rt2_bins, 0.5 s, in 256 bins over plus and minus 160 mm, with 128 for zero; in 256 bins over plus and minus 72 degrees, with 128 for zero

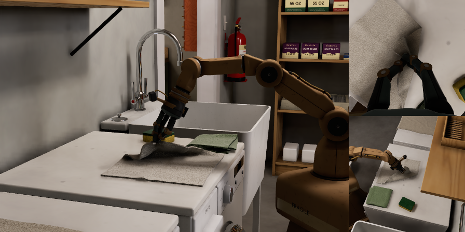R 484 -260 73, 47 -8 -88, 2 -99 11, 0, tips 0 -6 123, 10 -2 123, -10 7 125. Camera 1028 967 415, -43 -88 -20, -90 44 -1

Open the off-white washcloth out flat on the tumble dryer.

0 115 69 113 154 104 101 255 128 128 128 128 128 128 128 128 128
